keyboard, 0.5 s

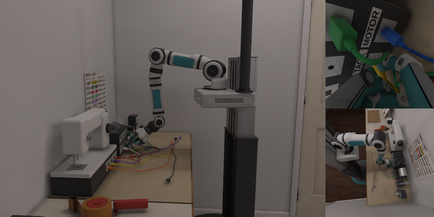R -220 516 1780, -79 61 0, 49 64 -59, 24, tips 0 24 114, 9 -6 143, -16 -19 82, -9 8 144, -16 -5 147. Base. Camera 561, 0 15 99, 100 0 0

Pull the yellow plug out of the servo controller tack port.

> d4 x4
